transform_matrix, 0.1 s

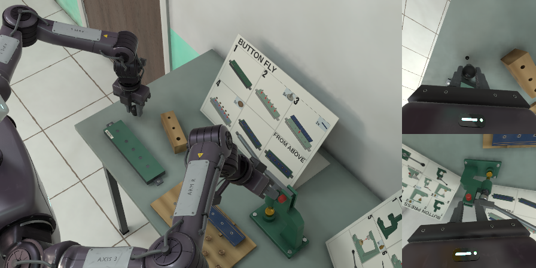R 627 -221 257, 55 -20 -81, -16 93 -34, 26. L 490 338 41, 0 0 -100, 58 -82 0, 29. Base. Camera 165 -725 1388, 28 52 -80, 88 -47 0
right matrix: -0.819 -0.162 0.550 0.627 -0.319 0.926 -0.202 -0.221 -0.476 -0.341 -0.810 0.257; gripper: 0.026
left matrix: 0.816 0.579 0.003 0.490 0.579 -0.816 -0.002 0.338 0.001 0.003 -1.000 0.041; gripper: 0.029
base: 0.000 0.000 0.000

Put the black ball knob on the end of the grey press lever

right matrix: -0.818 -0.162 0.552 0.627 -0.319 0.926 -0.201 -0.221 -0.478 -0.341 -0.809 0.257
left matrix: 0.815 0.579 0.000 0.490 0.579 -0.815 -0.001 0.337 -0.001 0.001 -1.000 0.070; gripper: 0.000
